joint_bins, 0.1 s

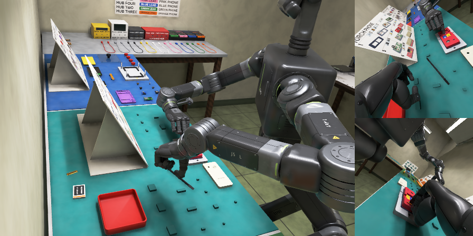R joints 48 30 -64 90 127 -69 -85, 326 24 27, -31 53 -79, -39 68 62, 0, tips 21 44 80, 17 49 125, 6 44 75, -10 40 66, -23 38 60. L joints 52 94 -62 129 90 -42 -10, 343 307 85, 0 0 -100, -72 69 0, 6, tips 18 -32 107, 18 -63 107, 6 -43 74, -10 -40 66, -21 -39 60. Torso joints 277. Base. Camera 306 993 634, 6 -88 -47, -99 -13 12

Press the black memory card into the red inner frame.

128 128 128 128 128 128 128 0 128 128 128 128 128 128 128 128 128 128 128 128 128 128 128 128 128 128 128 128 128 128 17 128 128 128 128 128 128 128 128 128 128 128 128 128 128 128 128 128 128 128
